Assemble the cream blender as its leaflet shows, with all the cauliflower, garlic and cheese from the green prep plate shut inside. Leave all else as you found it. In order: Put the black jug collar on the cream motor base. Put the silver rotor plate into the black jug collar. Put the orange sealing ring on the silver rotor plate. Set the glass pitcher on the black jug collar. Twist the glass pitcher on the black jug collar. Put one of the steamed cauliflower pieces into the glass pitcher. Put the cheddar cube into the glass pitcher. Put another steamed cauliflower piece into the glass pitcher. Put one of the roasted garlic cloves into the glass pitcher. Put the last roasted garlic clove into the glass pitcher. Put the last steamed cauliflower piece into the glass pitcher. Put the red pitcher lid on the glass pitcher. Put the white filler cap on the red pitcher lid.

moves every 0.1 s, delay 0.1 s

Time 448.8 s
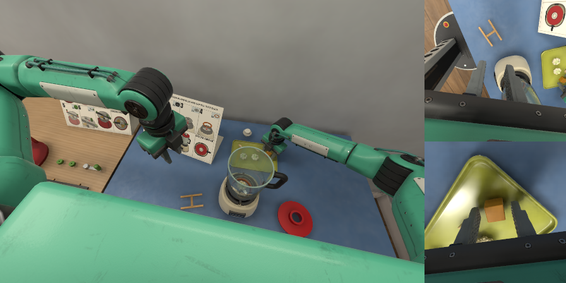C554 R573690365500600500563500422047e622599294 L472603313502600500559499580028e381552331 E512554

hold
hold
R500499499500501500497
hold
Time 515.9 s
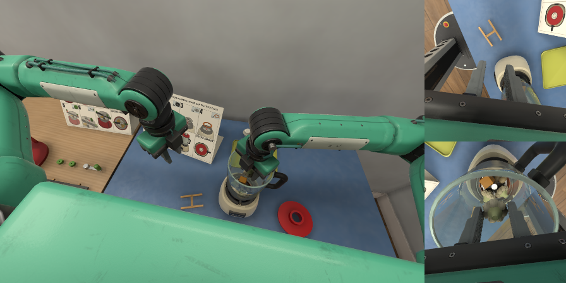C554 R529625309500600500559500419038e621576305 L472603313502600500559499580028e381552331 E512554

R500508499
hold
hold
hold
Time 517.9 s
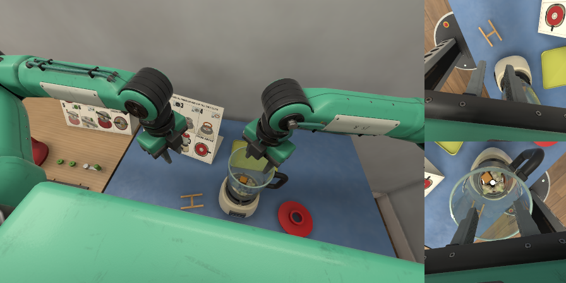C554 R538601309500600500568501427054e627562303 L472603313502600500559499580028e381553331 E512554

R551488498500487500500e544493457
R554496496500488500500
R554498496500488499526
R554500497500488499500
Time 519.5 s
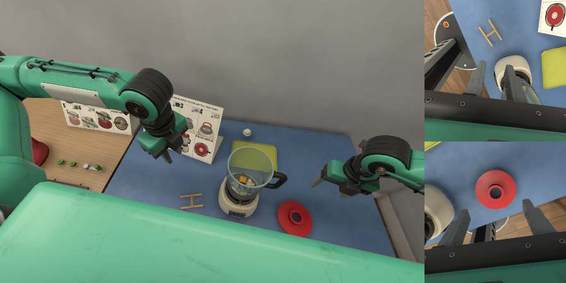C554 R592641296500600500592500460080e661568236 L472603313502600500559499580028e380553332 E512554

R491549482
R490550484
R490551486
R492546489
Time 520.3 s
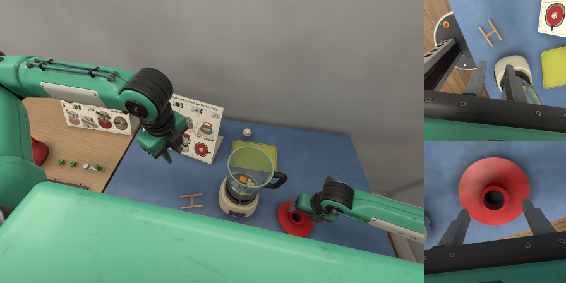C554 R587675288500600500592500460080e657584240 L472603313502600500559499580028e380553332 E512554

R498513498
R499506499
hold
hold
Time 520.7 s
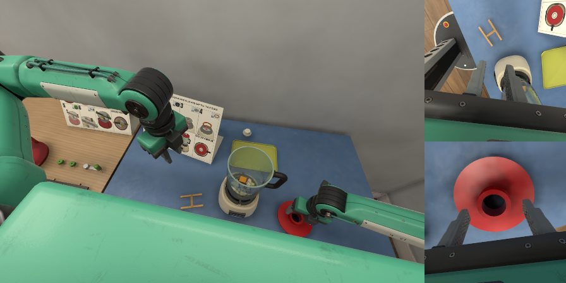C554 R587679288500600500592500460080e657585240 L472603313502600500559499580028e380553332 E512554

R500499499
hold
R499501499
R499502500
R499503500
R499504500e499500505
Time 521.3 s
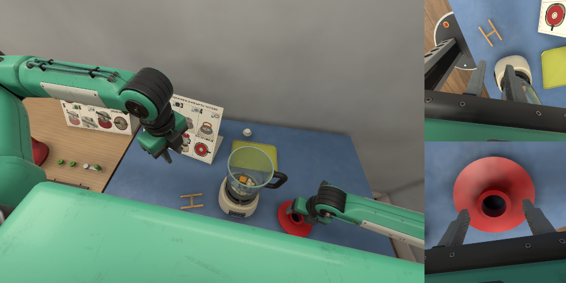C554 R587680288500600500592500460080e656586240 L472603313502600500559499580028e380553332 E512554

R499505500
R499505500
R499505499
R500505499
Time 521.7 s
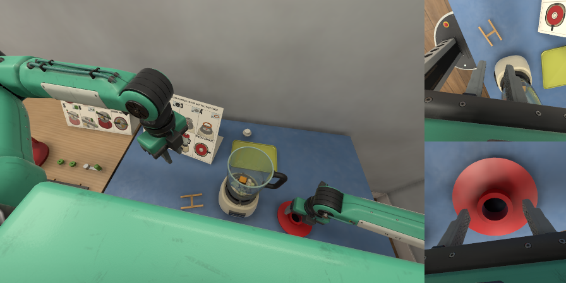C554 R587683288500600500592500460080e656587242 L472604313502600500559499580028e380553332 E512554

R500505500
R499505500
R498505499
R499506499
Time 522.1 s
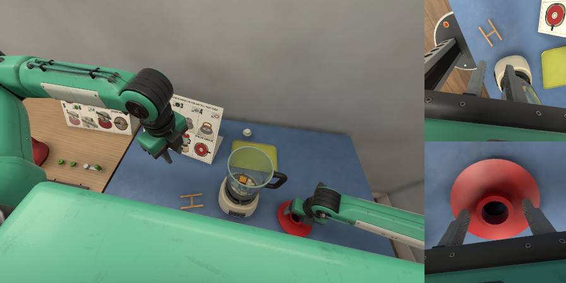C554 R587686288500600500592500460080e655588242 L472604313502600500559499580028e380553332 E512554

R499505500
R500503500
R500502499
hold
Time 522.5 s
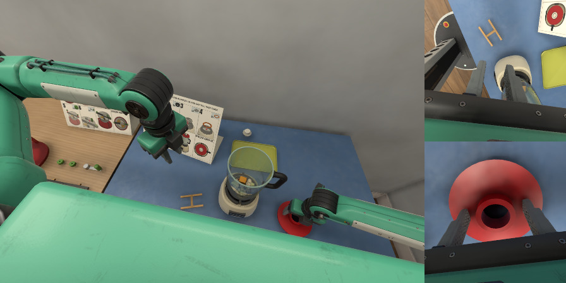C554 R587688289500600500592500460080e655589243 L472604313502600500559499580028e380553332 E512554

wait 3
R499499499
R498499500
hold
hold
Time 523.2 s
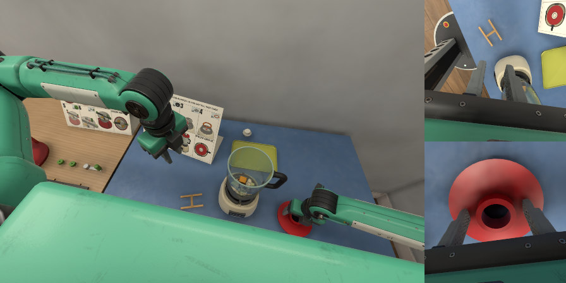C554 R586688289500600500592500460080e655589243 L472604313502600500559499580028e380553332 E512554

R500500499500500500460
R500500499500500500460
R500499499500500500460
R499500499500500500460
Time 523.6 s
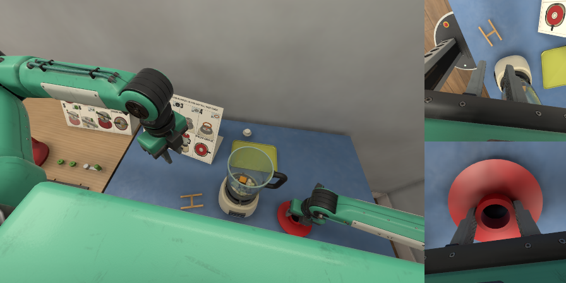C554 R586688289500600500592500460054e655589243 L472604313502600500559499580028e380553332 E512554

R499500499500500500490
R499500499500500500490
R499500499500500500490
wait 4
R500494500
R500486500
R501478500
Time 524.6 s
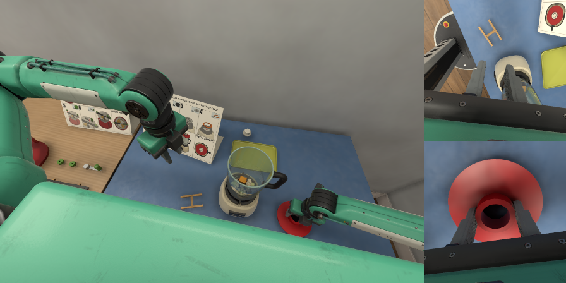C554 R586685289500600500592500460054e655588243 L472604313502600500559499580028e380553332 E512554

R501472500
R502464500
R503457502
R505453505
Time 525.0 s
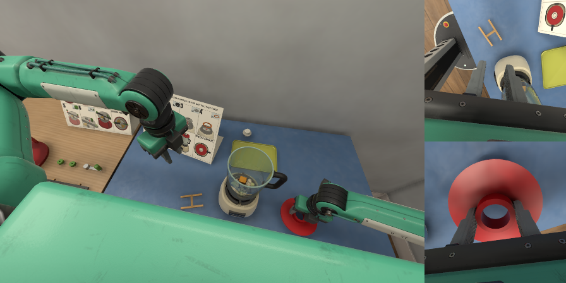C554 R587670289500600500592500460054e658581239 L472604313502600500559499580028e380553332 E512554

R506451507
R507450510
R508450513
R508450514
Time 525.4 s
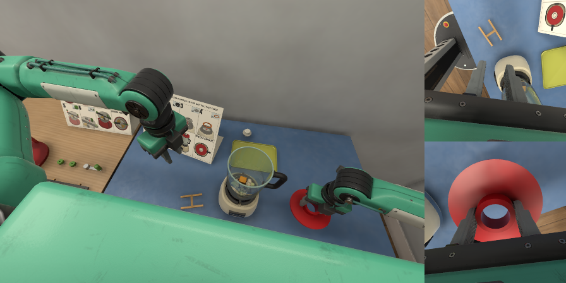C554 R591650294500600500592500460054e660573236 L472604313502600500559499580028e380553332 E512554

R507451513
R507452512
R507452512e501485504
R507452512e502484504
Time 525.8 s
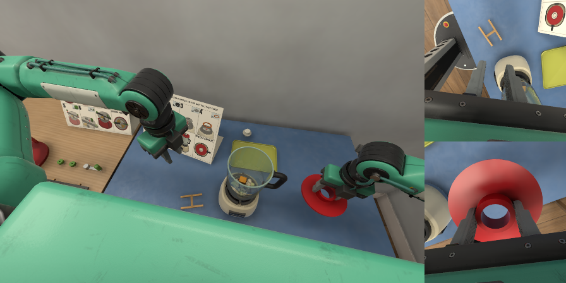C554 R594631299500600500592500460054e661566236 L472604313502600500559499580028e380553332 E512554

R507452511
R506450512
R502451512
R492453512
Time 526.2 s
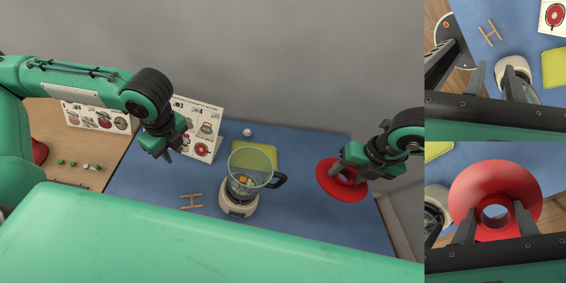C554 R596610304500600500592500460054e661561239 L472603313502600500559499580028e380553332 E512554

R481457512
R466465509
R456476505e487493551
R450487503e484493553
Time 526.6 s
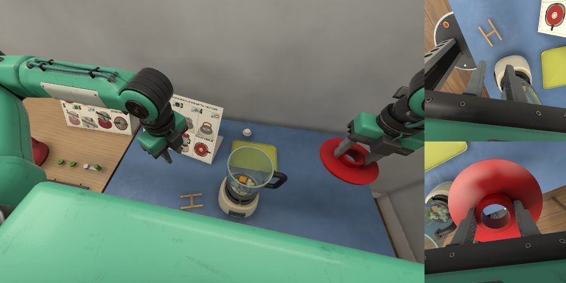C554 R584593309500600500592500460054e658558256 L472603313502600500559499580028e380553332 E512554

R449495502
R449498500
R449499499
R449500500
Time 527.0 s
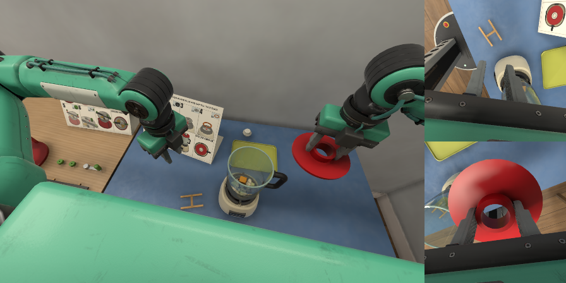C554 R565592310500600500592500460054e647557279 L472603313502600500559499580028e381553332 E512554

R449500502
R449500501
R449501499e460495544
R455505497
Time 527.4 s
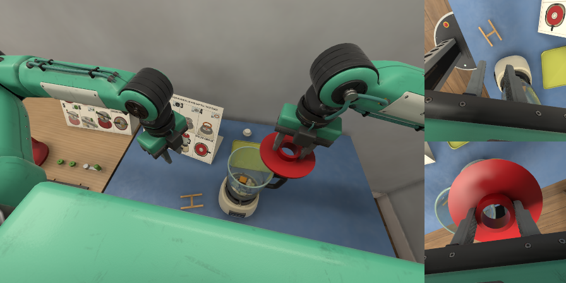C554 R543592310500600500592500460054e631556300 L472603313502600500559499580028e381553332 E512554

R462508497
R474514498
R486518499
R495518498
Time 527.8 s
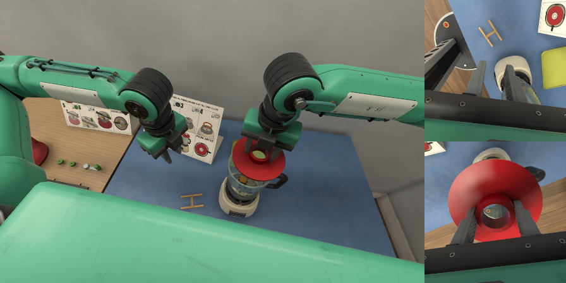C554 R530597310501600500592499460054e620558308 L472603313502600500559499580028e381553332 E512554

R498513498
R500506498
hold
hold
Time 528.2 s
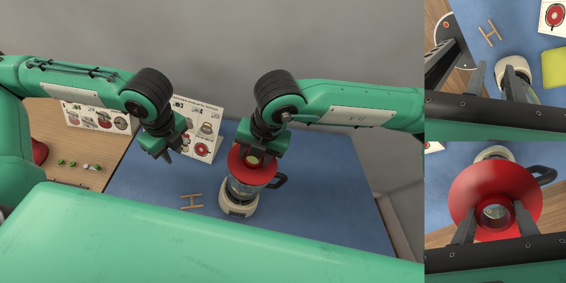C554 R528602309500600500592500460054e620561308 L472603313502600500559499580028e381553332 E512554

hold
hold
R501499499
hold
hold
R501500498
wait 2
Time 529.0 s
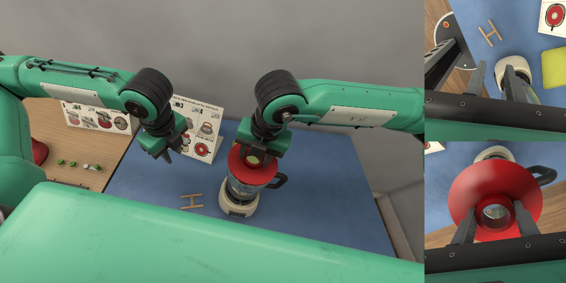C554 R528602309500600500592500460054e620561308 L472603313502600500559499580028e381553332 E512554

R501501499
R501502498
R501502498
R501502498
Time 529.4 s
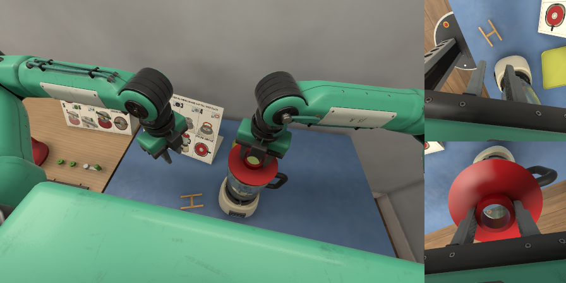C554 R529603309500600500592500460054e620561308 L472603313502600500559499580028e381553332 E512554

R501503498
R500503498
R500504499
R499504499
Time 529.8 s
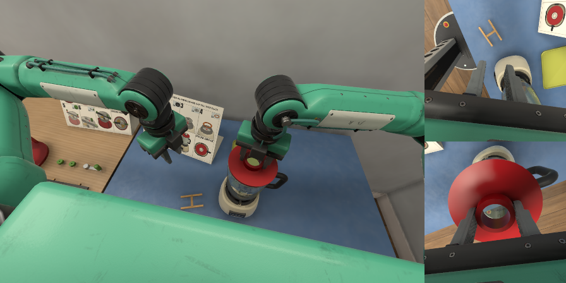C554 R529605309500600500592500460054e620562308 L472603313502600500559499580028e381553332 E512554

R500504499
R500503498
R501503498
R501503499
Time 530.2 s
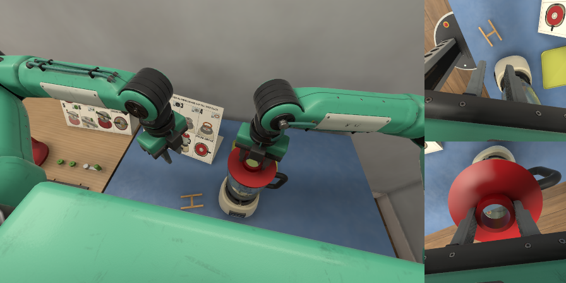C554 R529607309500600500592500460054e620564308 L472603313502600500559499580028e381553332 E512554

R501504499
R501499499
hold
hold
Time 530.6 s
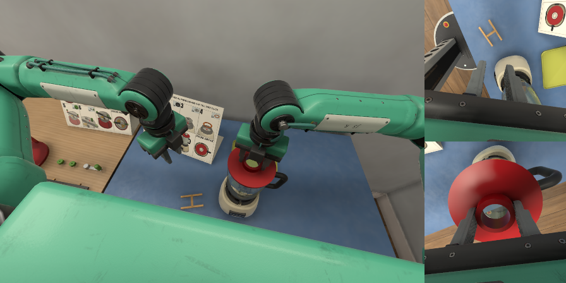C554 R529607310500600500592500460054e621564308 L472603313502600500559499580028e381553332 E512554

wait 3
R501501498
R501504498
R501506498
R501509499
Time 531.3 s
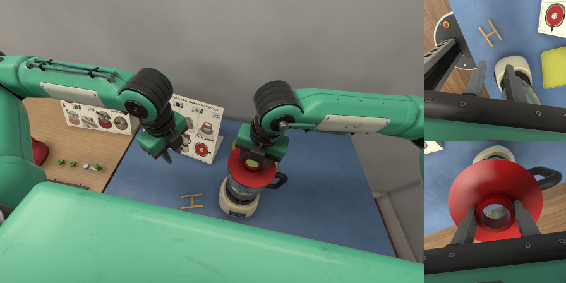C554 R529607310500600500592500460054e621564308 L472603313502600500559499580028e381553332 E512554

R501510499
R501510498
R501511498
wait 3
R501512499
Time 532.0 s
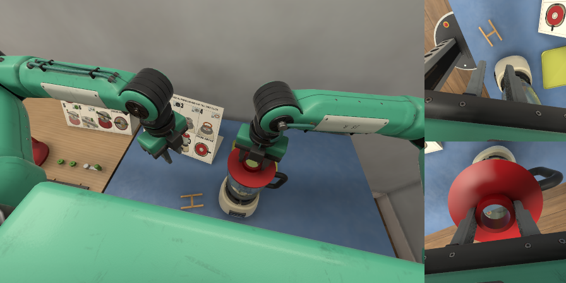C554 R529608310500600500592500460054e621564308 L472604313502600500559499580028e381553332 E512554

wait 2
R501510498
R501508498
R501506498
R501504498
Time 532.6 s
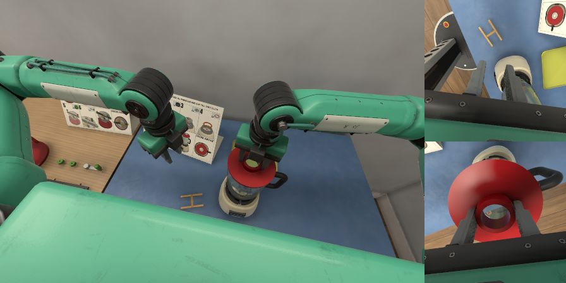C554 R529607310500600500592500460054e621564308 L472603313502600500559499580028e381553332 E512554

R501503498
R501502498
hold
hold
R501500499
R501499499
R501498498
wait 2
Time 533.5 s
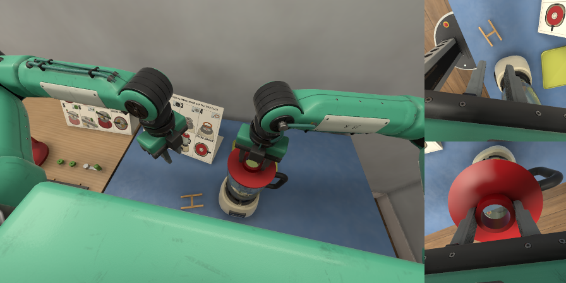C554 R529607309500600500592500460054e621564307 L472603313502600500559499580028e381552331 E512554

hold
hold
R501499498500500500500
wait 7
R501499498500500500515
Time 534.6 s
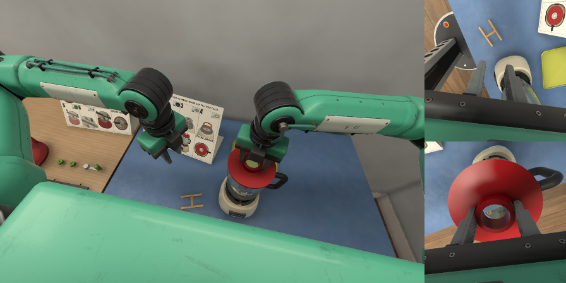C554 R529607309500600500592500460054e621564307 L472603313502600500559499580028e381553331 E512554

hold
hold
R500500499
hold
hold
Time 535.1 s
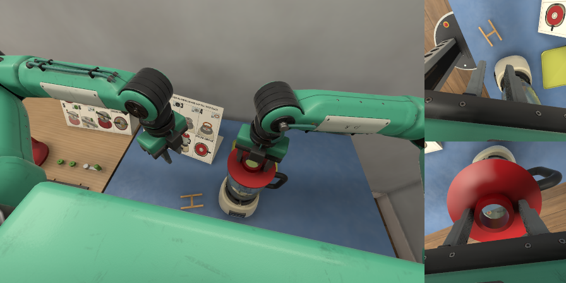C554 R529607309500600500592500460069e621564307 L472603313502600500559499580028e381553332 E512554

R500498499
R500493499
R500486499
R501478500
R503473502
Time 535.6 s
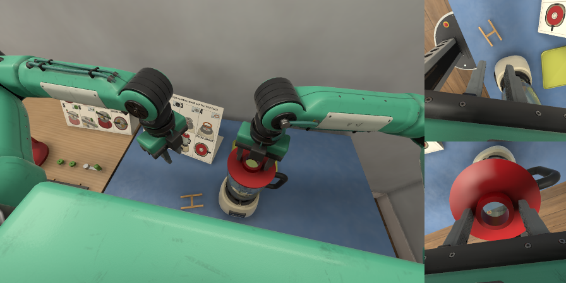C554 R529602309500600500592500460069e620561308 L472603313502600500559499580028e381553332 E512554

R511473511e509479494
R519478522e517474487
R527487532500501500500e523481482
R532496537
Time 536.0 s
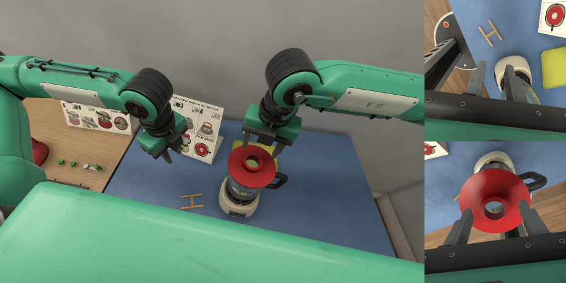C554 R536593318500600500592500460069e626552304 L472603313502600500559499580028e381553332 E512554

R534502540500502500500
R534504540500502500489
R534507540500502500500
R533509539501502499500
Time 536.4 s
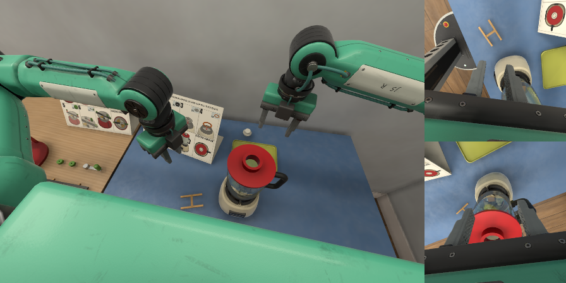C554 R548594334499600500591500458058e633554297 L472603313502600500559499580028e381552331 E512554

R532514539501502499500
R530518537501502500500
R528523536501502500500
R525527533500502500500e499508501
